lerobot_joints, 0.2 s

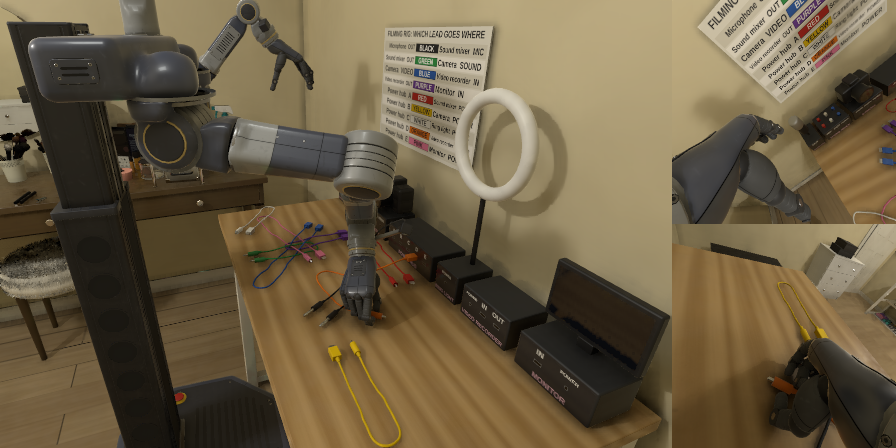R joints 20 80 -127 80 -100 91 18, 426 -233 -1, 21 -15 -97, -58 -81 0, 14, tips 17 27 106, 17 67 108, 6 43 74, -10 40 67, -22 39 59. L joints 86 89 -41 100 89 -102 12, 389 414 414, 0 0 -100, -100 0 0, 96, tips 15 12 123, 21 -106 124, 4 -106 125, -13 -107 122, -28 -104 102. Torso joints 580. Base. Camera 131 -900 567, 27 87 -43, 96 -29 0
{"right_j1.pos": 19.9, "right_j2.pos": 79.7, "right_j3.pos": -127.0, "right_j4.pos": 80.1, "right_j5.pos": -100.4, "right_j6.pos": 91.4, "right_j7.pos": 17.7, "right_grip.pos": 14, "right_thumb_x.pos": 16.7, "right_thumb_y.pos": 26.8, "right_thumb_z.pos": 106.1, "right_index_x.pos": 17.4, "right_index_y.pos": 67.3, "right_index_z.pos": 107.9, "right_middle_x.pos": 6.4, "right_middle_y.pos": 43.4, "right_middle_z.pos": 74.5, "right_ring_x.pos": -9.8, "right_ring_y.pos": 40.4, "right_ring_z.pos": 66.5, "right_little_x.pos": -21.7, "right_little_y.pos": 39.4, "right_little_z.pos": 59.4, "left_j1.pos": 86.4, "left_j2.pos": 89.4, "left_j3.pos": -41.2, "left_j4.pos": 100.1, "left_j5.pos": 89.5, "left_j6.pos": -102.0, "left_j7.pos": 12.3, "left_grip.pos": 100, "left_thumb_x.pos": 15.0, "left_thumb_y.pos": 12.0, "left_thumb_z.pos": 123.1, "left_index_x.pos": 21.1, "left_index_y.pos": -105.6, "left_index_z.pos": 124.2, "left_middle_x.pos": 4.0, "left_middle_y.pos": -106.2, "left_middle_z.pos": 125.3, "left_ring_x.pos": -12.6, "left_ring_y.pos": -106.9, "left_ring_z.pos": 121.5, "left_little_x.pos": -28.2, "left_little_y.pos": -104.4, "left_little_z.pos": 102.2, "t1.pos": 579.8, "forward.pos": 0.0, "left.pos": 0.0, "turn_left.pos": 0.0}

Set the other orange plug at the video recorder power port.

{"right_j1.pos": 19.7, "right_j2.pos": 79.5, "right_j3.pos": -127.1, "right_j4.pos": 79.7, "right_j5.pos": -100.5, "right_j6.pos": 91.2, "right_j7.pos": 17.7, "right_grip.pos": 14, "right_thumb_x.pos": 16.7, "right_thumb_y.pos": 26.7, "right_thumb_z.pos": 106.1, "right_index_x.pos": 17.4, "right_index_y.pos": 67.1, "right_index_z.pos": 108.1, "right_middle_x.pos": 5.6, "right_middle_y.pos": 43.4, "right_middle_z.pos": 74.1, "right_ring_x.pos": -9.9, "right_ring_y.pos": 40.4, "right_ring_z.pos": 66.7, "right_little_x.pos": -21.0, "right_little_y.pos": 39.4, "right_little_z.pos": 58.7, "left_j1.pos": 86.4, "left_j2.pos": 89.4, "left_j3.pos": -41.3, "left_j4.pos": 100.1, "left_j5.pos": 89.5, "left_j6.pos": -102.1, "left_j7.pos": 12.3, "left_grip.pos": 100, "left_thumb_x.pos": 15.0, "left_thumb_y.pos": 11.9, "left_thumb_z.pos": 123.1, "left_index_x.pos": 21.1, "left_index_y.pos": -105.6, "left_index_z.pos": 124.2, "left_middle_x.pos": 4.0, "left_middle_y.pos": -106.2, "left_middle_z.pos": 125.3, "left_ring_x.pos": -12.6, "left_ring_y.pos": -106.9, "left_ring_z.pos": 121.5, "left_little_x.pos": -28.2, "left_little_y.pos": -104.4, "left_little_z.pos": 102.2, "t1.pos": 579.8, "forward.pos": -0.1, "left.pos": 0.1, "turn_left.pos": 0.0}
